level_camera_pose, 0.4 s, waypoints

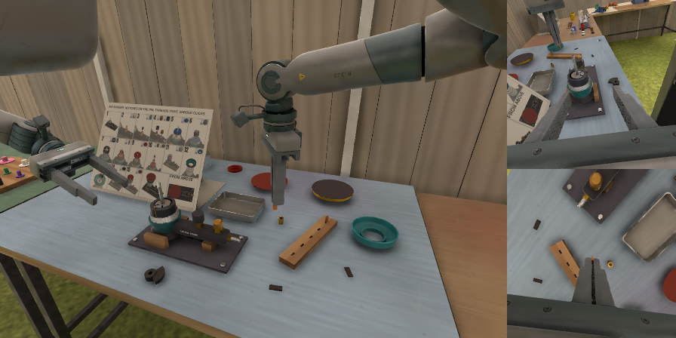R 48 319 527, 0 100 0, -21 0 98, 2. L -350 301 553, 84 40 -36, -39 -1 -92, 78. Base. Camera 431, -1 42 91, 100 2 0
R512580382500600500479500598002 L412575388584540464461499408078 B500500500

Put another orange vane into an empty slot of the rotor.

R490573379500600500530500595003
